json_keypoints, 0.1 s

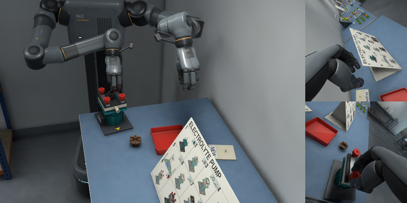R 375 122 176, 0 0 -100, 100 7 0, 18, tips 14 30 123, 25 62 124, 6 67 124, -14 43 56. L 656 398 366, -1 0 -100, -94 -34 1, 24, tips 17 -26 124, 25 -67 124, 6 -67 124, -13 -41 66. Base. Camera 1760 263 1066, -82 2 -58, 0 100 2
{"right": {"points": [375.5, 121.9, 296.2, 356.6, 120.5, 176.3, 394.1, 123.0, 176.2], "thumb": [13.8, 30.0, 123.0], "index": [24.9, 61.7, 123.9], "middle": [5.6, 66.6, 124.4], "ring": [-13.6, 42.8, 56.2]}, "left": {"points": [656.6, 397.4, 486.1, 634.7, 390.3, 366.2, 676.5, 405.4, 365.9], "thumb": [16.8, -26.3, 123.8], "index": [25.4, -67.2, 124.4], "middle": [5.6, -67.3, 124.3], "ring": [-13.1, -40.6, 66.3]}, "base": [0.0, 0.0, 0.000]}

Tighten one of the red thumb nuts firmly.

{"right": {"points": [375.5, 121.2, 296.3, 363.9, 120.2, 176.4, 386.5, 121.7, 176.3], "thumb": [22.7, 55.0, 113.9], "index": [23.9, 51.1, 120.1], "middle": [5.6, 52.8, 118.5], "ring": [-13.4, 42.1, 56.8]}, "left": {"points": [656.2, 396.5, 486.6, 634.3, 389.5, 366.7, 676.2, 404.5, 366.5], "thumb": [16.8, -26.4, 123.8], "index": [25.8, -67.2, 124.4], "ring": [-13.4, -40.7, 65.8]}, "base": [-0.1, 0.0, 0.000]}
